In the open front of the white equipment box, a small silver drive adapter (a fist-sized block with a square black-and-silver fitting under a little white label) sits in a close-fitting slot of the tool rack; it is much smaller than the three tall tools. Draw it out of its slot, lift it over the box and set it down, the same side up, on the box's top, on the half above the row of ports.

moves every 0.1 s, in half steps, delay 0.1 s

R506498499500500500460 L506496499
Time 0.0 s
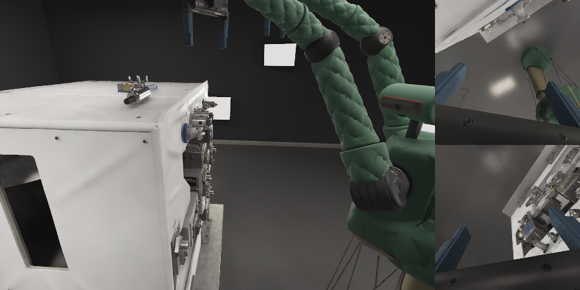C520 R565468530500600500426500433110e677473515 L492488419500600500574500567110e598482469

R505504497498502502460
R500516490498506502460e483514529
R496534483493512503460e492514545
R489550475488516506479e498512543
R481570465486522509500e507506530
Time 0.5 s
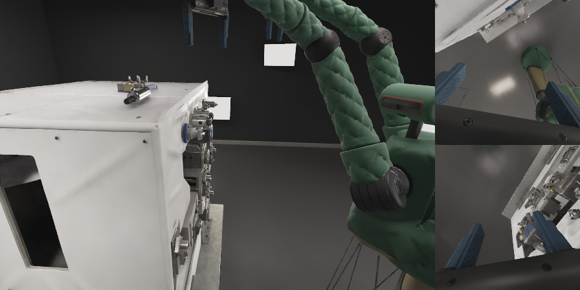C520 R563474528499600497422497438066e679473519 L492487419500600500574500567110e598482469

R477582456483528511500e510502521
R473594447479532510500e511500517
R473594447479532510500e507502516
R471596448479532510500e503504515
R472592453479530512500e499504512
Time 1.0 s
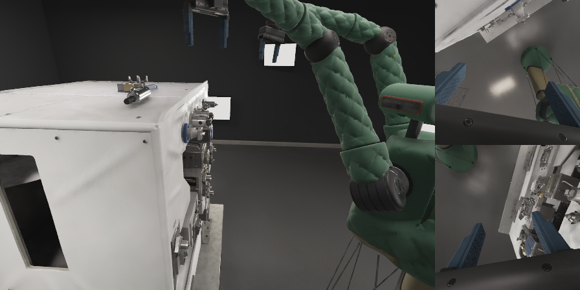C520 R555497516488598483409482461066e686471523 L492487419500600500574500567110e598481469

R471592454479532512500e497504512
R472596453479532512500e492504508
R472596453479532510500e487506505
R472594453481532510500e481506502
R472592453481532510500e478508499
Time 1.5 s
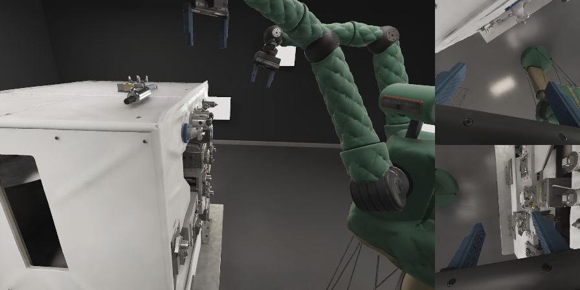C520 R546525502472591470405469496066e689470523 L492487420500600500574500567110e598482469

R470592452481532512500e472508498
R470596452479532512500e466510496
R470596454479532512500e460512497
R469594456481532510500e455514498
R469594456481532510500e449516497
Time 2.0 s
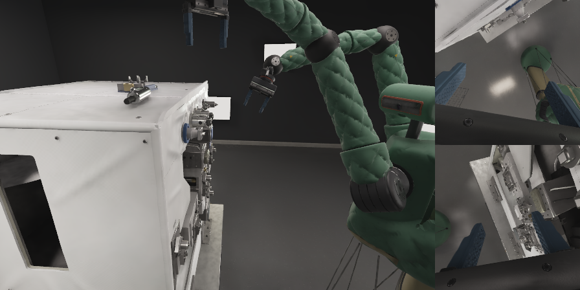C520 R537550490455582466411463528066e685471520 L492488419500600500574500567110e598482469

R471594456479532510500e444520495
R471594456479532512500e439524496
R471592456481532512500e432528501
R471592456481532510500e425534503
R471596454481532510500e418540508
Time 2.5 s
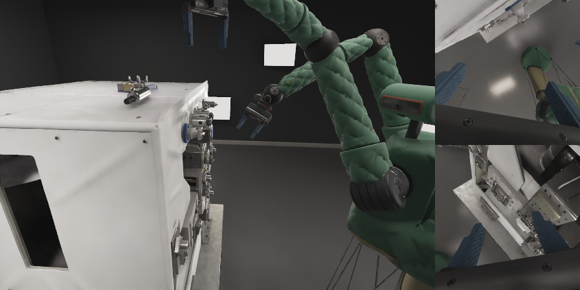C520 R529573480440573467425463555066e676474518 L492487419500600500574500567110e598482469

R470596454481532510500e413548511
R471594458481532512500e408554516
R471594456479532512500e403562519
R473590459479532510500e402570523
R473594459481532510500e396582523
